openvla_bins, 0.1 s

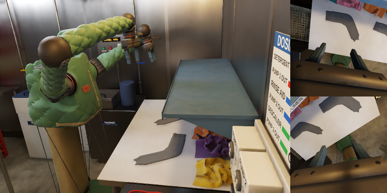R -65 -201 1314, 14 95 29, -54 32 -78, 71. L 59 -267 1689, 32 91 28, -22 36 -91, 71. Base. Camera 1646, -8 -94 -34

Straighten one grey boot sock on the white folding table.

129 136 139 130 133 129 158 133 137 135 128 129 125 158 128 128 128
